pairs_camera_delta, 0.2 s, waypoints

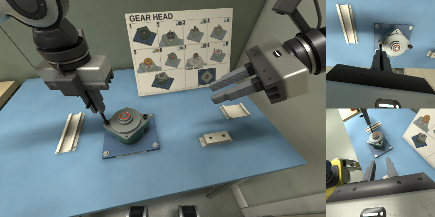R 114 -36 279, -76 34 56, 15 -74 66, 30. L -159 -3 321, 0 66 75, 100 0 0, 5. Base. Camera 391, 0 -66 -75

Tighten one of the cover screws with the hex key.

R: position x=+0 y=+0 z=+0 rotation rx=+0.0 ry=-0.1 rz=-0.1 | L: position x=+1 y=+0 z=+0 rotation rx=+0.0 ry=-17.2 rz=-19.5 grip=-5 | base forward=+0 left=+0 turn_left=+0.0
